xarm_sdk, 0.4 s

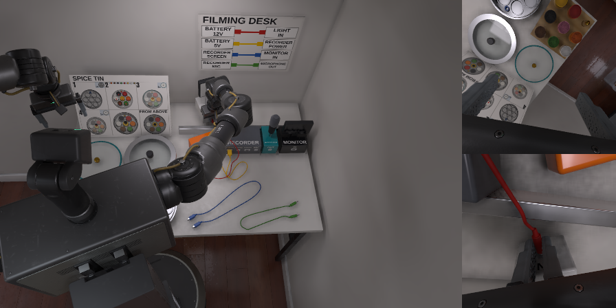R 553 -557 50, 15 -1 -99, 2 100 0, 11. L 456 10 475, 0 0 -100, 0 100 0, 110. Base. Camera -311 -148 1381, 42 -27 -87, -42 -90 8
right.set_servo_cartesian([552.7, -556.9, 49.7, -179.8, 8.7, 178.6])
right.set_gripper_position(81)
left.set_servo_cartesian([455.7, 10.1, 474.8, 179.9, 0.0, -179.8])
left.set_gripper_position(850)
base.move(0.0, 0.0, 0.0)

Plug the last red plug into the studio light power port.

right.set_servo_cartesian([562.2, -556.8, 43.8, -179.8, 10.9, 178.6])
right.set_gripper_position(4)
left.set_servo_cartesian([457.1, 10.0, 474.2, 179.9, -0.1, -179.8])
base.move(0.1, 0.0, 0.0)
